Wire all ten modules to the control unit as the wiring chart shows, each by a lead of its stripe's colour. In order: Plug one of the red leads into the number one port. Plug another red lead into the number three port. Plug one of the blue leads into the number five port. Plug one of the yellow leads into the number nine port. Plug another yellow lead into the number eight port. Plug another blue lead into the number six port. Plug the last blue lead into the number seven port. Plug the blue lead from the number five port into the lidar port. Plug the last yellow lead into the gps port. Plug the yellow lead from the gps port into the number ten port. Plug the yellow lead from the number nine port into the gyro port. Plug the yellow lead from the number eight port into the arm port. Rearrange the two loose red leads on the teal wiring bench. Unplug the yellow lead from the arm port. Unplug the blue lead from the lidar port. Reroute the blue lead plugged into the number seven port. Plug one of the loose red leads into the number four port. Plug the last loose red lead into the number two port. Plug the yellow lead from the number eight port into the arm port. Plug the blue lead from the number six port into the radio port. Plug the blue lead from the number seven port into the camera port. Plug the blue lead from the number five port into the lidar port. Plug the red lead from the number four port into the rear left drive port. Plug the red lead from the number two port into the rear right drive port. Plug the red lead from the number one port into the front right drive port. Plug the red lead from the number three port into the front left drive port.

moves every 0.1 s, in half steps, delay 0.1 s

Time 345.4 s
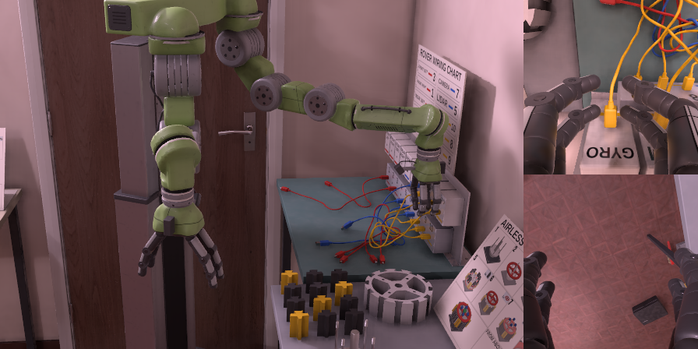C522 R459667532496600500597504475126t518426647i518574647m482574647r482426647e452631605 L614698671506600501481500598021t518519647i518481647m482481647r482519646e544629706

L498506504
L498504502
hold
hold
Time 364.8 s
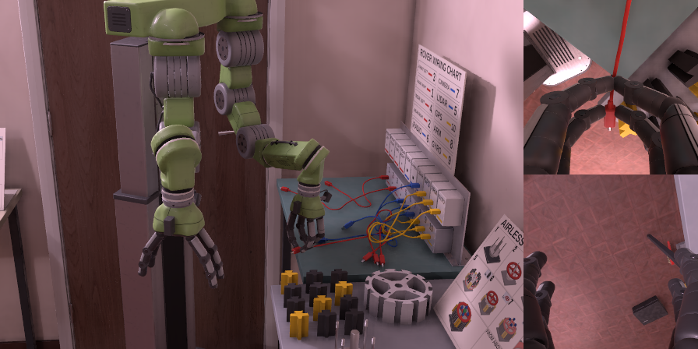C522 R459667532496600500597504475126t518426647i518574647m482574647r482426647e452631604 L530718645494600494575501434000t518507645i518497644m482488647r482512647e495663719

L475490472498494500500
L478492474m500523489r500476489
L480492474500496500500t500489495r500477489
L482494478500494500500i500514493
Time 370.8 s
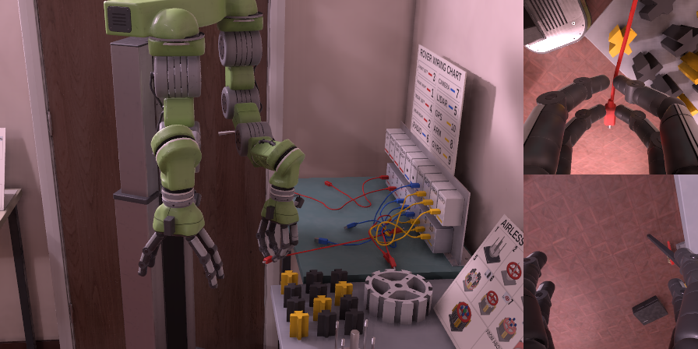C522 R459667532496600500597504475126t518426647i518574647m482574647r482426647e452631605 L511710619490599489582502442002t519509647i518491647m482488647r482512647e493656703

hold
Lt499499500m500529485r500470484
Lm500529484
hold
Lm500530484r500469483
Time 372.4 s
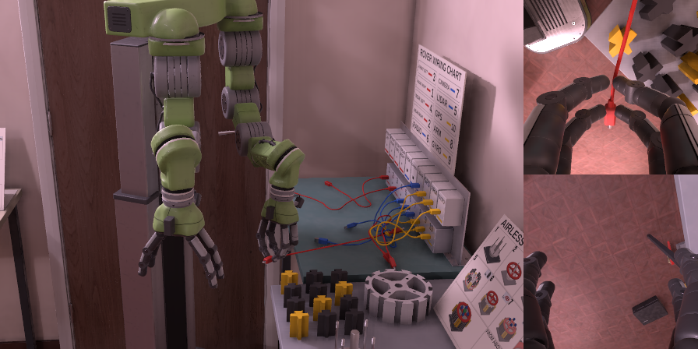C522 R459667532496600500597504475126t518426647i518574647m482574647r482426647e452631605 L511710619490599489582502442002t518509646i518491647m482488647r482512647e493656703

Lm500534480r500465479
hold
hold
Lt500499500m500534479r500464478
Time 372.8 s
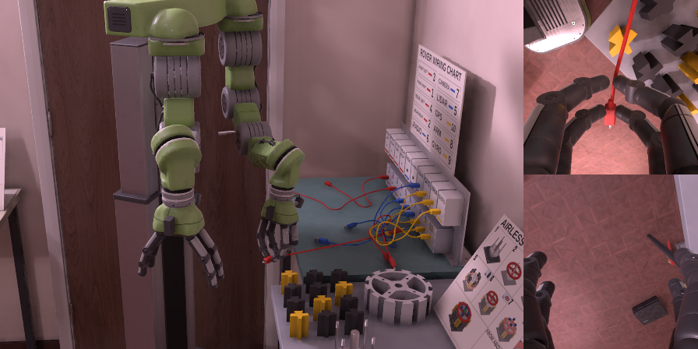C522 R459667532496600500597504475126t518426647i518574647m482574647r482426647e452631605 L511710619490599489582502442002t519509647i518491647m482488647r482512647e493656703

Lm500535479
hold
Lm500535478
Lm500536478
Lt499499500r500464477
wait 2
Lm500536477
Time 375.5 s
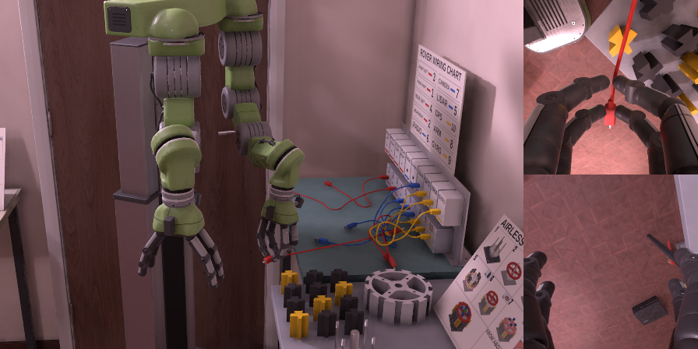C522 R459667532496600500597504475126t518426647i518574647m482574647r482426647e452631605 L511710619490599489582502442002t519509646i518491647m482488647r482512647e493656703

hold
hold
hold
hold
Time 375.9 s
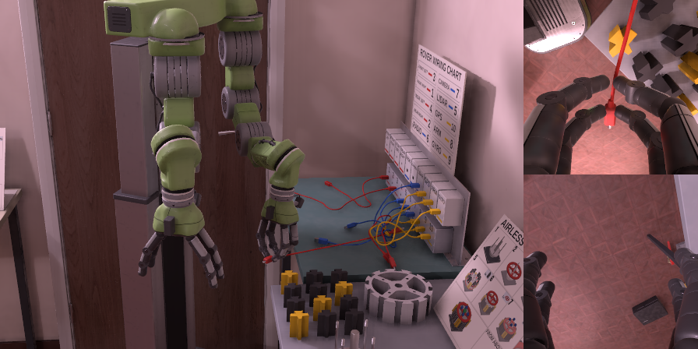C522 R459667532496600500597504475126t518426647i518574647m482574647r482426647e452631605 L511710619490599489582502442003t518510646i518491647m482488647r482512647e493656703

Lt500499500
hold
hold
hold
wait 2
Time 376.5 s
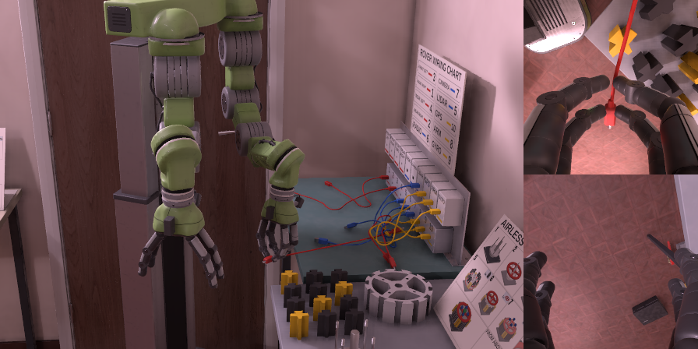C522 R459667532496600500597504475126t518426647i518574647m482574647r482426647e452631605 L511710619490599489582502442002t518509647i518491647m482488647r482512647e493656703

hold
Lt501499500
hold
hold
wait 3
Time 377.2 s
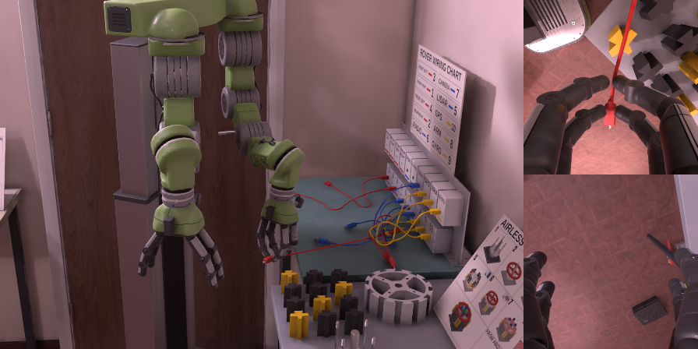C522 R459667532496600500597504475126t518426647i518574647m482574647r482426647e452631605 L511710619490599489582502442002t519509647i518491647m482488647r482512647e493656703

hold
Lt499500500
hold
hold
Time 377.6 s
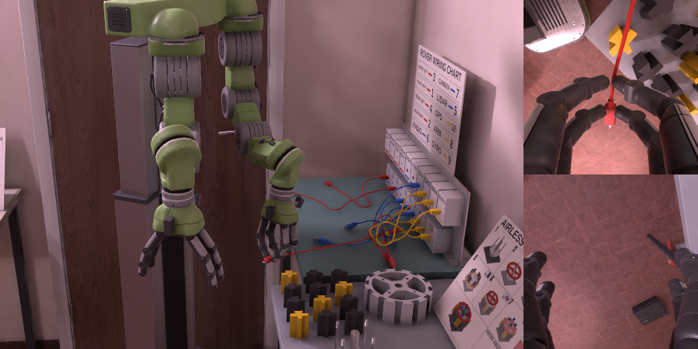C522 R459667532496600500597504475126t518426647i518574647m482574647r482426647e452631605 L511710619490599489582502442002t518509647i518491647m482488647r482512647e493656703

hold
hold
hold
hold
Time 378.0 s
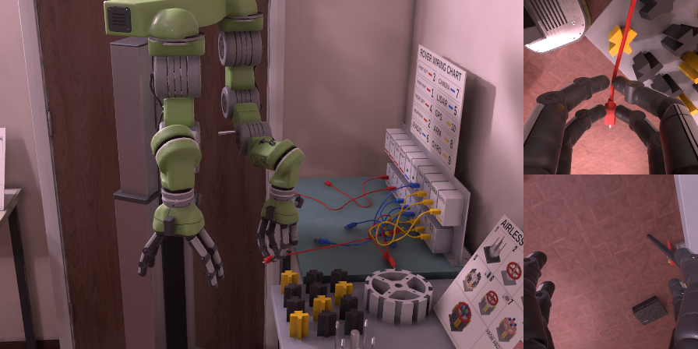C522 R459667532496600500597504475126t518426647i518574647m482574647r482426647e452631605 L511710619490599489582502442002t518509647i518491647m482488647r482512647e493656703

Lt501500500
hold
hold
hold
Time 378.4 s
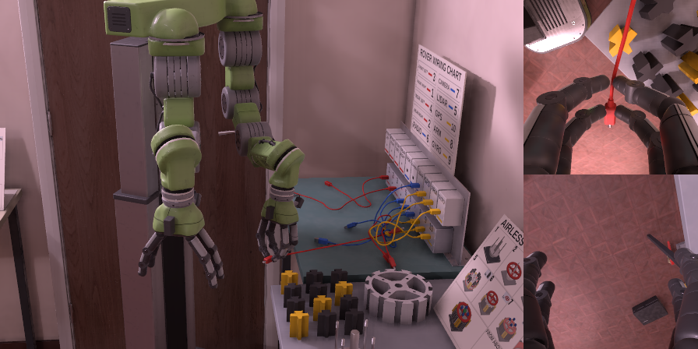C522 R459667532496600500597504475126t518426647i518574647m482574647r482426647e452631605 L511710619490599489582502442003t519510647i518491647m482488647r482512647e493656703

hold
Lt500499499
hold
hold
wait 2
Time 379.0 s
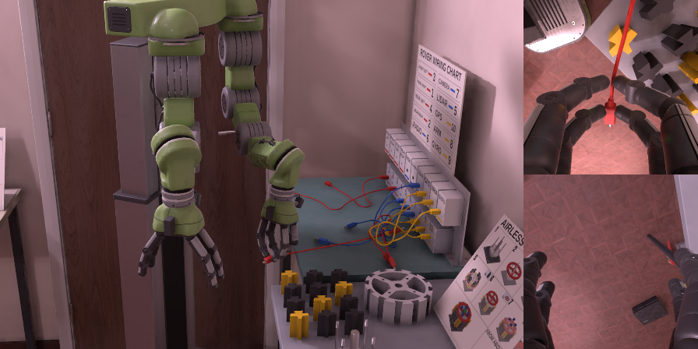C522 R459667532496600500597504475126t518426647i518574647m482574647r482426647e452631605 L511710619490599489582502442003t519510646i518491647m482488647r482512647e493656703

hold
hold
hold
hold
Lt500499500
hold
hold
hold
hold
hold
Lt499499500
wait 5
Lt500499499
hold
hold
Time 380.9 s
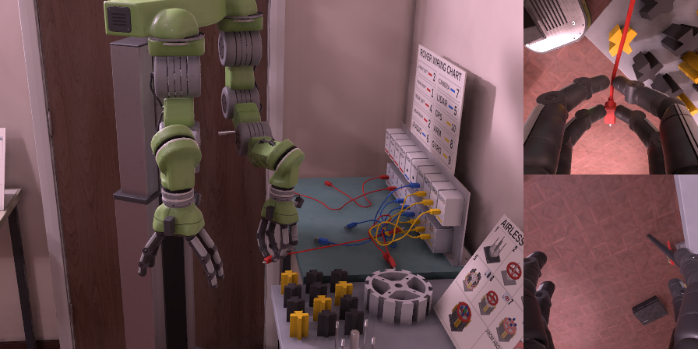C522 R459667532496600500597504475126t518426647i518574647m482574647r482426647e452631605 L511710619490599489582502442002t518509647i518491647m482488647r482512647e493656703

Lt501499500
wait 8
Lt499499499
hold
L498498502
Lt500499500
hold
hold
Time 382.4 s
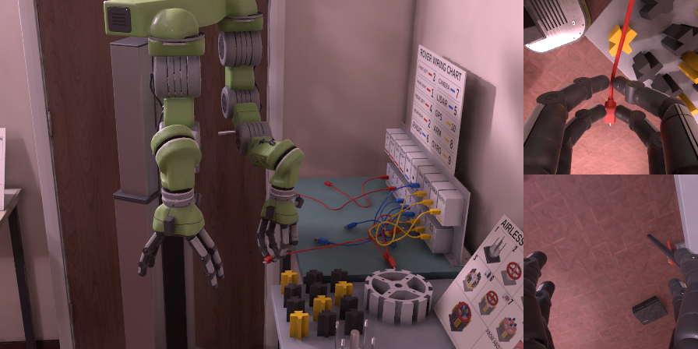C522 R459667532496600500597504475126t518426647i518574647m482574647r482426647e452631605 L511710619490599489582502442002t518509647i518491647m482488647r482512647e493656703

hold
hold
hold
hold
hold
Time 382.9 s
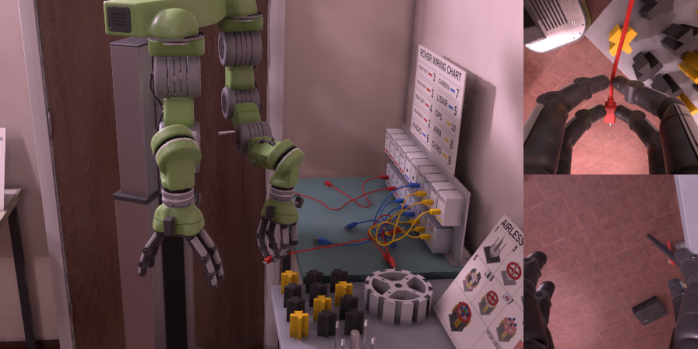C522 R459667532496600500597504475126t518426647i518574647m482574647r482426647e452631605 L511710619490599489582502442002t518509647i518491647m482488647r482512647e493656703

hold
hold
hold
hold
Lt501500500
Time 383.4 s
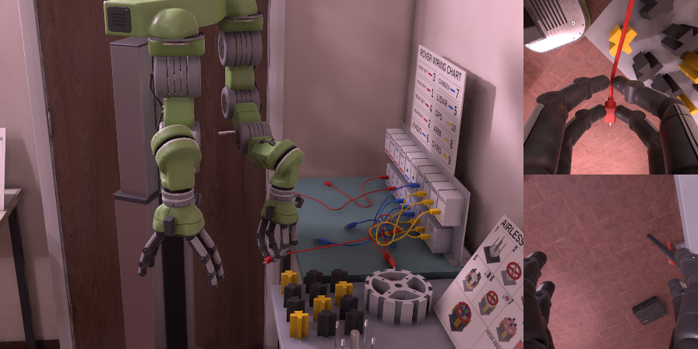C522 R459667532496600500597504475126t518426647i518574647m482574647r482426647e452631605 L511710619490599489582502442002t519509647i518491647m482488647r482512647e493656703

hold
hold
Lt500499500
hold
Lt499499499
hold
hold
hold
hold
hold
Lt500499500
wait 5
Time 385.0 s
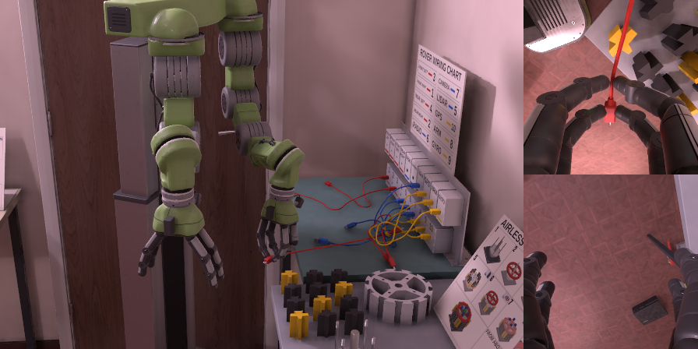C522 R459667532496600500597504475126t518426647i518574647m482574647r482426647e452631605 L511710619490599489582502442002t518509647i518491647m482488647r482512647e493656703

hold
hold
hold
hold
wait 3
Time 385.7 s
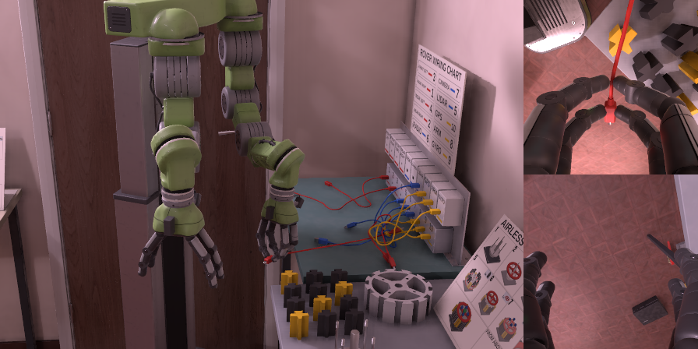C522 R459667532496600500597504475126t518426647i518574647m482574647r482426647e452631605 L511710619490599489582502442002t518509647i518491647m482488647r482512647e493656703

hold
Lt501499500
hold
hold
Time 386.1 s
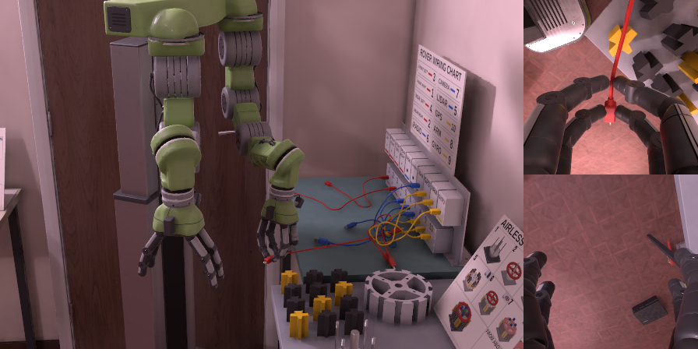C522 R459667532496600500597504475126t518426647i518574647m482574647r482426647e452631605 L511710619490599489582502442002t519509647i518491647m482488647r482512647e493656703

hold
hold
Lt500499499
hold
Lt499499499
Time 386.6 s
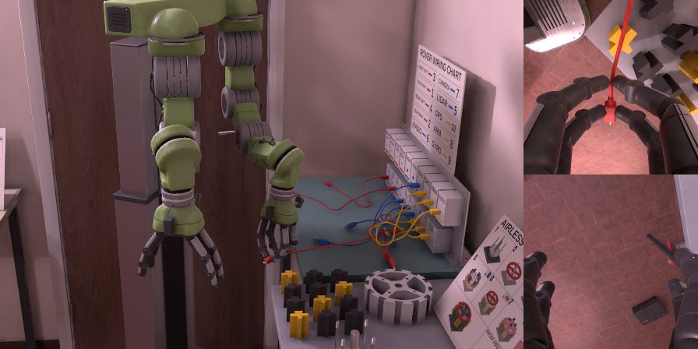C522 R459667532496600500597504475126t518426647i518574647m482574647r482426647e452631605 L511710619490599489582502442002t519509647i518491647m482488647r482512647e493656703

Lt499499500
hold
hold
hold
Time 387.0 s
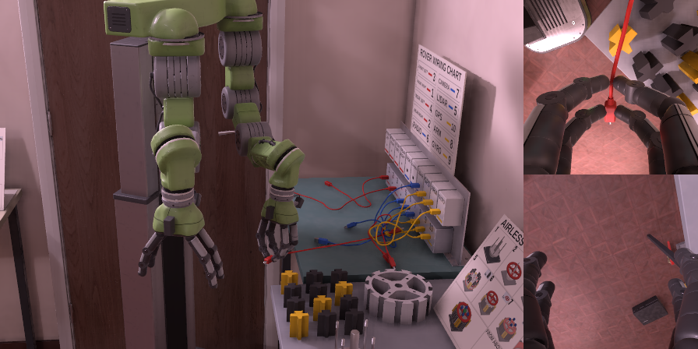C522 R459667532496600500597504475126t518426647i518574647m482574647r482426647e452631605 L511710619490599489582502442002t518509647i518491647m482488647r482512647e493656703

hold
L500500508
L502502514500502498500
L506506526502504498500
L509510538502506498500
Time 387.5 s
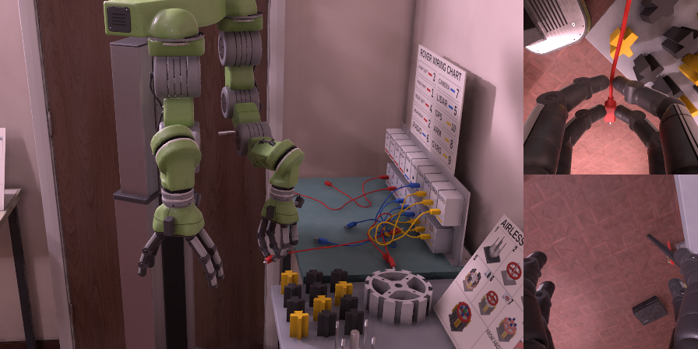C522 R459667532496600500597504475126t518426647i518574647m482574647r482426647e452631605 L511711621491599490581501441002t518509647i518491647m482488647r482512647e493656705

L511516552504508498500
L507518562504512496500t501500499
L495520566504516496500
L483522568504520496500
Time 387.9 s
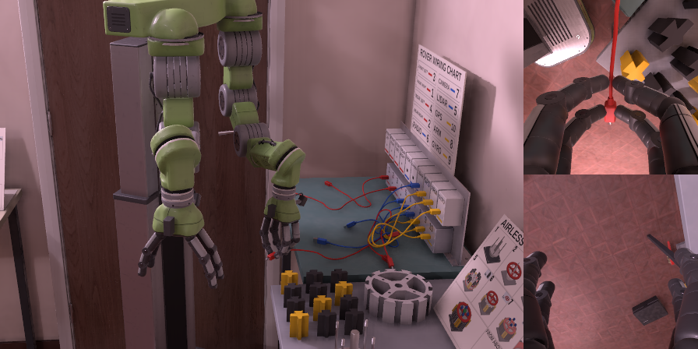C522 R459667532496600500597504475126t518426647i518574647m482574647r482426647e452631605 L512715633492599492576501435002t519509646i518491647m482488647r482512647e491660714

L475520566504522498500t500500501
L469520565504524498500
L467520565502524496500
L469520565502524496500
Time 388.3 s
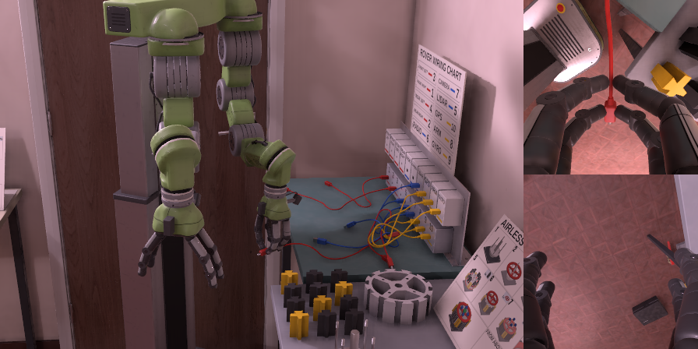C522 R459667532496600500597504475126t518426647i518574647m482574647r482426647e452631605 L506719645493600495565501424002t519509647i518491647m482488647r482512647e488663723

L471518567504524498500
L473518569502524498500
L477516570502524498500
L479516570502524500500
